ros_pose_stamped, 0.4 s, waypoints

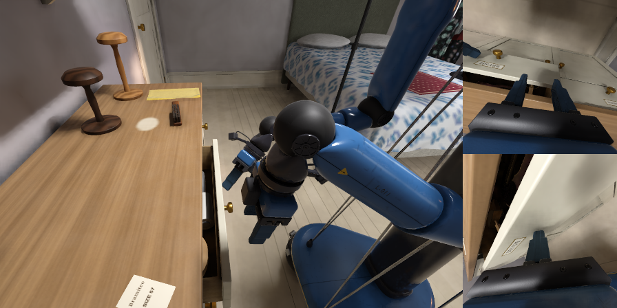R 542 -143 68, 64 32 -70, -33 -71 -63, 0. L 510 89 198, 19 -6 -98, 0 100 -6, 50. Camera 587 328 560, -9 -78 -61, -99 11 1
right_pose: {position: {x: 0.5418, y: -0.1429, z: 0.0685}, orientation: {x: -0.881, y: 0.274, z: -0.277, w: 0.268}}
right_gripper: {position: 0.0000}
left_pose: {position: {x: 0.5100, y: 0.0891, z: 0.1979}, orientation: {x: -0.001, y: 0.995, z: -0.031, w: 0.097}}
left_gripper: {position: 0.0504}

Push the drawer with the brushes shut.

right_pose: {position: {x: 0.5936, y: -0.1433, z: 0.0685}, orientation: {x: -0.854, y: 0.286, z: -0.316, w: 0.297}}
left_pose: {position: {x: 0.5104, y: 0.0890, z: 0.1975}, orientation: {x: -0.001, y: 0.995, z: -0.031, w: 0.097}}
